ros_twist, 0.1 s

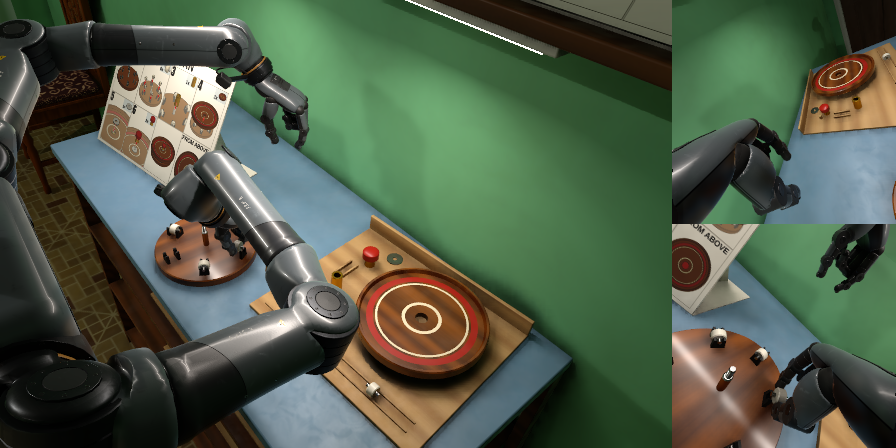R 454 192 51, 0 1 -100, 97 24 0, 7, tips 16 30 123, 25 61 125, 6 45 64, -13 42 57. L 629 281 192, 0 0 -100, -71 70 0, 20, tips 17 -21 123, 26 -72 125, 6 -44 75, -13 -40 66. Base. Camera 126 -526 776, 47 59 -65, 80 -60 4

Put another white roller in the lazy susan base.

right_twist: {linear: {x: -0.001, y: -0.003, z: -0.024}, angular: {x: 0.00, y: 0.00, z: 0.00}}
right_gripper: {position: 0.000}
right_thumb: {thumb_x: 0.000, thumb_y: 0.000, thumb_z: 0.000}
right_index: {index_x: 0.000, index_y: 0.000, index_z: 0.000}
right_middle: {middle_x: 0.000, middle_y: 0.000, middle_z: 0.000}
right_ring: {ring_x: 0.000, ring_y: 0.000, ring_z: 0.000}
left_twist: {linear: {x: 0.000, y: 0.000, z: 0.000}, angular: {x: 0.00, y: 0.00, z: 0.00}}
left_gripper: {position: 0.021}
left_thumb: {thumb_x: 0.000, thumb_y: 0.000, thumb_z: 0.000}
left_index: {index_x: 0.000, index_y: 0.000, index_z: 0.000}
left_middle: {middle_x: 0.000, middle_y: 0.000, middle_z: 0.000}
left_ring: {ring_x: 0.000, ring_y: 0.000, ring_z: 0.000}
cmd_vel: {linear: {x: 0.000, y: 0.000}, angular: {z: 0.00}}
